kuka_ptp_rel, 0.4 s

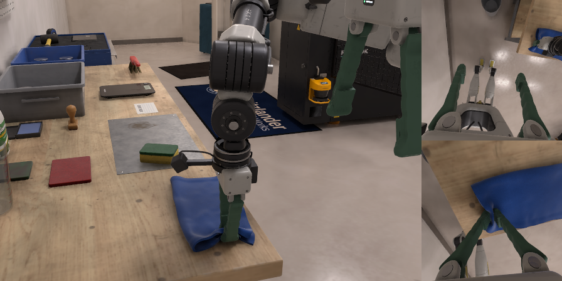R joints -49 145 63 108 -74 3 165, 525 -288 17, -1 -10 -99, -6 -99 10, 5. L joints 168 -2 -104 98 -66 47 -167, 432 -33 316, 0 0 -100, 0 -100 0, 124. Torso joints 444. Camera 744 380 490, -25 -89 -37, -96 27 -1

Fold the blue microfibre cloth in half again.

R: PTP_REL {A1 4.04, A2 -3.62, A3 -2.47, A4 2.19, A5 3.40, A6 2.30, A7 -1.97}
R: GRIP(0.0)
L: PTP_REL {A1 0.45, A2 0.08, A3 0.34, A4 -0.07, A5 -0.39, A6 0.28, A7 -0.13}
SET_torso({t1 -3.0})
